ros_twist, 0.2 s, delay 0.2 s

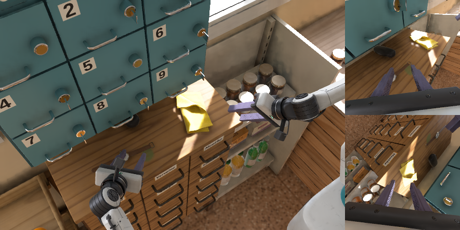R 499 43 124, 65 26 -71, 53 51 67, 49. L 572 411 90, 58 -58 -58, -71 -71 0, 55. Camera 75 568 1074, 47 -29 -83, -55 -84 -1

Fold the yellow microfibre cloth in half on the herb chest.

right_twist: {linear: {x: 0.114, y: 0.166, z: -0.054}, angular: {x: 0.26, y: -0.24, z: -0.42}}
right_gripper: {position: 0.037}
left_twist: {linear: {x: 0.000, y: 0.000, z: 0.000}, angular: {x: 0.00, y: 0.00, z: 0.00}}
left_gripper: {position: 0.055}
